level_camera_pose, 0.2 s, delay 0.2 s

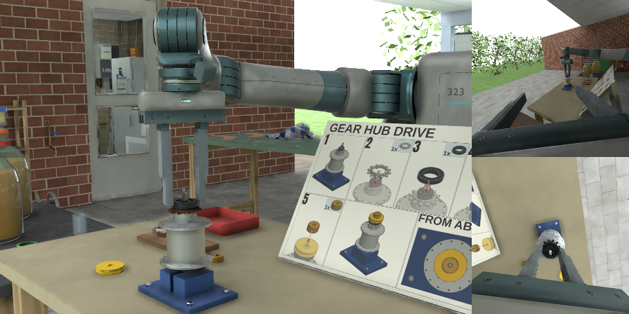R -84 169 857, 0 100 0, -93 0 -37, 42. L 550 31 535, -97 10 20, 20 -4 98, 128. Base. Camera 333, 0 12 99, 100 1 0
R479542464500600500407500463042 L637508384403510520520496598128 B500500500

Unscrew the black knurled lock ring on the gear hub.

R479542464500600500481500402032 L637508384403510520520497598128
